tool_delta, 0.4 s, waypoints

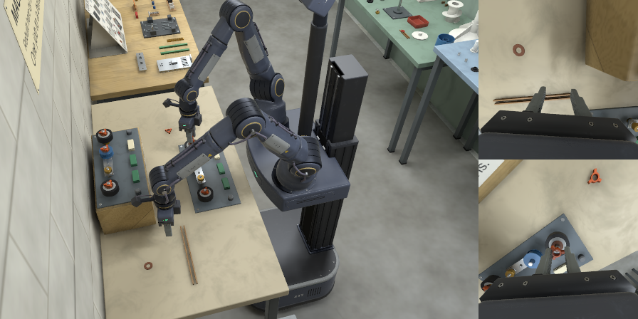R -186 1216 1315, 0 100 0, 25 0 97, 24. L -231 1231 899, -1 100 0, -9 0 100, 49. Camera 1304, 0 71 70, 100 0 0

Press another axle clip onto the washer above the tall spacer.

R500499500500500500476 L570402529501498500500
